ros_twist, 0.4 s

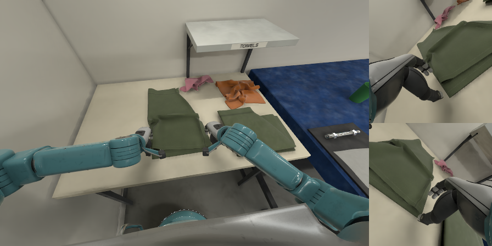R 416 -161 63, 5 0 -100, 100 2 5, 61, tips 15 9 124, 21 85 125, 4 85 125. L 425 98 64, 6 0 -100, -100 1 -6, 62, tips 15 -8 124, 21 -85 125, 4 -85 125. Base. Head -8 52. Camera 142 -10 556, 61 -8 -79, -14 -99 0

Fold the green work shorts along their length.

right_twist: {linear: {x: -0.004, y: -0.001, z: 0.000}, angular: {x: 0.00, y: 0.00, z: 0.00}}
right_gripper: {position: 0.061}
right_thumb: {thumb_x: 0.000, thumb_y: 0.000, thumb_z: 0.000}
right_index: {index_x: 0.000, index_y: 0.000, index_z: 0.000}
right_middle: {middle_x: 0.000, middle_y: 0.000, middle_z: 0.000}
left_twist: {linear: {x: -0.002, y: 0.000, z: -0.002}, angular: {x: 0.00, y: 0.01, z: 0.00}}
left_gripper: {position: 0.061}
left_thumb: {thumb_x: 0.000, thumb_y: 0.000, thumb_z: 0.000}
left_index: {index_x: 0.000, index_y: 0.000, index_z: 0.000}
left_middle: {middle_x: 0.000, middle_y: 0.000, middle_z: 0.000}
cmd_vel: {linear: {x: 0.000, y: 0.000}, angular: {z: 0.000}}
head: {pan: 0.00, tilt: 0.00}
